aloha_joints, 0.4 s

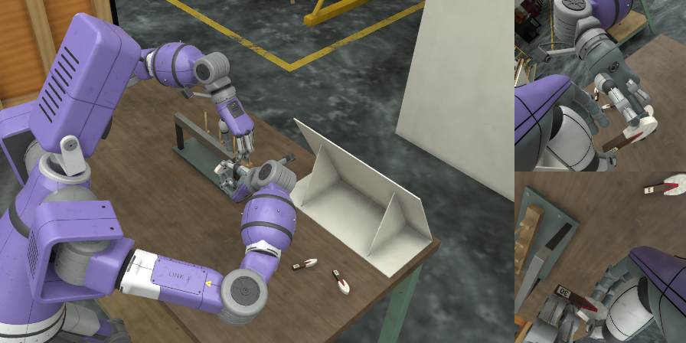R joints 94 36 -63 97 117 -74 128, 454 42 223, -30 95 0, -5 -2 -100, 22, tips 15 29 124, 24 66 125, 6 66 125, -10 43 56. L joints 121 44 -78 100 107 -69 -17, 495 65 252, 0 0 -100, -28 96 0, 31, tips 15 -24 124, 24 -70 125, 6 -70 125, -10 -40 66. Torso joints 432. Base. Camera 51 -948 1173, 33 67 -67, 90 -44 2
[2.106, 0.768, -1.361, 1.753, 1.864, -1.203, -0.297, 0.33, 0.015, -0.024, 0.124, 0.024, -0.070, 0.125, 0.006, -0.070, 0.125, -0.010, -0.040, 0.066, 1.643, 0.634, -1.092, 1.693, 2.042, -1.295, 2.240, 0.23, 0.015, 0.029, 0.124, 0.024, 0.066, 0.125, 0.006, 0.066, 0.125, -0.010, 0.043, 0.056, 0.432, 0.000, 0.000, 0.000]

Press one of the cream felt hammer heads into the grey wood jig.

[2.069, 0.788, -1.373, 1.805, 1.825, -1.164, -0.273, 0.33, 0.015, -0.024, 0.124, 0.024, -0.070, 0.125, 0.006, -0.070, 0.125, -0.010, -0.040, 0.066, 1.643, 0.634, -1.092, 1.693, 2.042, -1.295, 2.239, 0.07, 0.016, 0.043, 0.120, 0.022, 0.058, 0.123, 0.006, 0.060, 0.123, -0.010, 0.043, 0.056, 0.432, 0.000, 0.000, 0.000]
